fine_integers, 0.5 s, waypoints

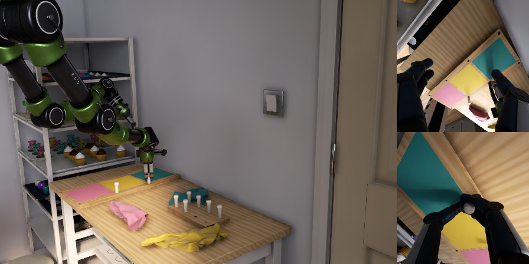R 613 165 829, 13 23 -97, -41 -87 -26, 0, tips 0 0 142, 12 4 144, -12 3 144. L 602 382 984, 0 0 -100, 70 -71 0, 109, tips 0 64 146, 12 -62 147, -12 -63 147. Base. Camera -204 -1303 1383, 59 78 -21, 80 -60 -3
61264,16488,82914,-28180,6300,-1083,0,0,-3,14192,1152,406,14447,-1152,289,14362,60222,38190,98353,29038,11967,8,10933,0,6383,14565,1152,-6230,14663,-1151,-6291,14660,0,0,0

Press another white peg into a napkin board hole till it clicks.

61185,16398,83202,-28178,6288,-1075,0,0,908,13746,1152,-333,14042,-1151,-334,14078,60231,38203,98327,29043,11969,11,10931,0,6412,14558,1152,-6270,14654,-1151,-6264,14649,-2,1,0
